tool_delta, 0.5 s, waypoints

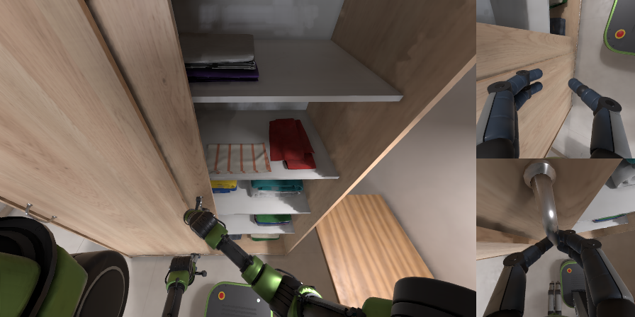R -175 798 348, 5 83 56, 100 0 -10, 0, tips 0 -10 145, 12 2 145, -12 8 146. L -218 1025 167, 5 87 50, -9 50 -86, 40, tips 0 29 146, 12 -28 147, -12 -28 147. Base. Head 6 49. Camera 1847, 0 75 66, 100 0 0

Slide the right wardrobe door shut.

R507577504500500500501t500523488i500485491m500483492 L501500500500500500499t500500500i500501500m500500500 B500500500
